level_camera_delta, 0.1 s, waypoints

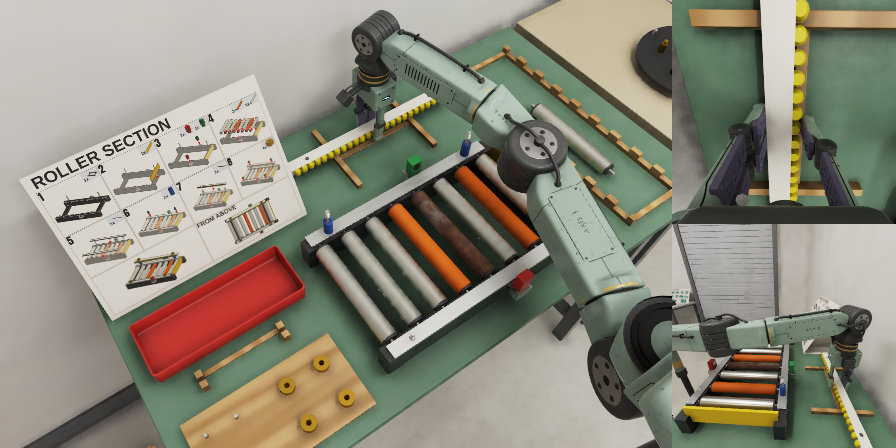R 62 935 866, 0 100 1, 55 0 -83, 34. Base. Camera 1815, -1 84 55, 100 2 0

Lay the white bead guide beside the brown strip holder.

R500502500499500501510 B500501500
